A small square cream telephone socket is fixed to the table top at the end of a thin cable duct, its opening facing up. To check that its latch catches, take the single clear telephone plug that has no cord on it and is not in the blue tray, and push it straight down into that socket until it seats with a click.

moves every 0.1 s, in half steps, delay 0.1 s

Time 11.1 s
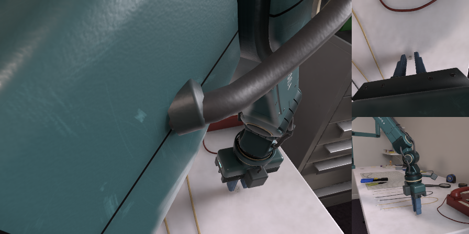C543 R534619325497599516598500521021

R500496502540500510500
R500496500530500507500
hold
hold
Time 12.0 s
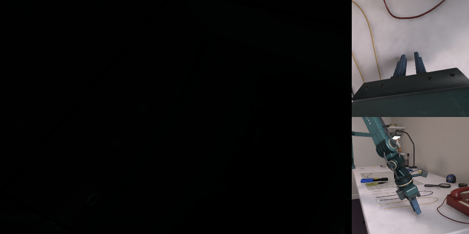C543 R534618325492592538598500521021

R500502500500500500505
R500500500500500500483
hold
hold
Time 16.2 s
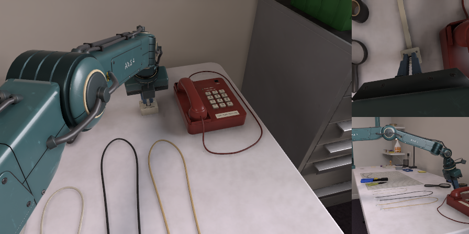C543 R479613396491592538597500523008

R500508500
R500508500
R500508500
R500508500
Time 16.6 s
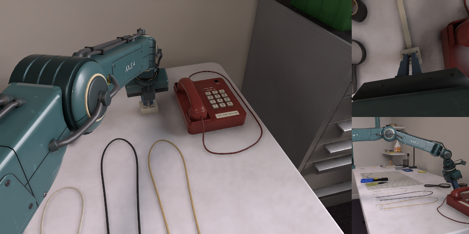C543 R479615396491592538597500523008

R500510500
R500512500
hold
R500514498
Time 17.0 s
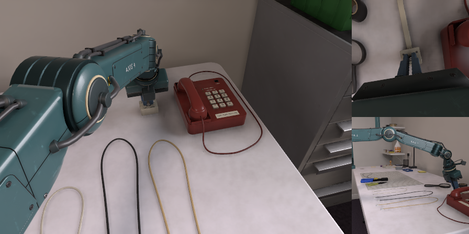C543 R479615396491592538597500523008

R499516496498500500500
hold
hold
R499516496496500501500
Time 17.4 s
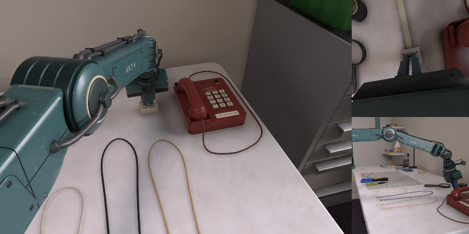C543 R479615396491592538597500523008

R500500500500500500500
hold
hold
hold
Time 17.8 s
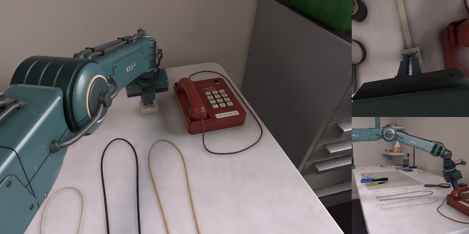C543 R479615396491592538597500523008

hold
hold
hold
R500498500
hold
R500496500
hold
R500500500
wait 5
R500500500500500500522
hold
hold
hold
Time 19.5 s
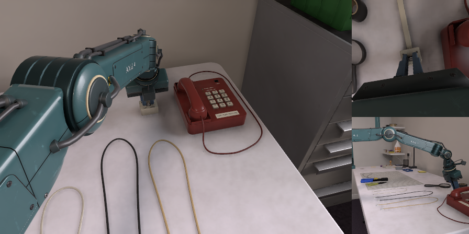C543 R479615396491592538597500523023

hold
R500482498
R499456494
R497432484
